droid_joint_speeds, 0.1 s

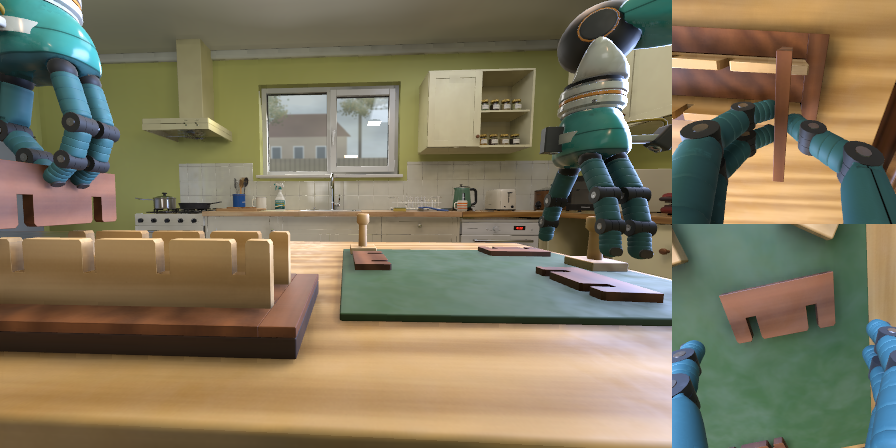R joints 96 119 -68 120 112 -83 -119, 376 -425 70, 0 5 -100, -81 58 3, 126, tips 0 -75 146, 12 74 147, -12 74 147. L joints 153 60 -114 93 -53 78 118, 517 134 141, -2 -3 -100, 39 92 -3, 3, tips 0 9 144, 12 -12 146, -12 -12 146. Torso joints 380. Base. Head -21 4. Camera 180 -32 109, 93 -35 -8, -35 -94 0

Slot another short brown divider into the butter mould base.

[-0.04, 0.00, 0.00, 0.05, -0.13, -0.02, -0.13, 0.00, 0.000, 0.000, 0.000, 0.000, 0.000, 0.000, 0.000, 0.000, 0.000, 0.00, 0.00, 0.00, 0.00, 0.00, 0.00, 0.00, 1.00, 0.000, 0.000, 0.000, 0.000, 0.000, 0.000, 0.000, 0.000, 0.000, 0.000, 0.000, 0.000, 0.00, 0.00, 0.00]
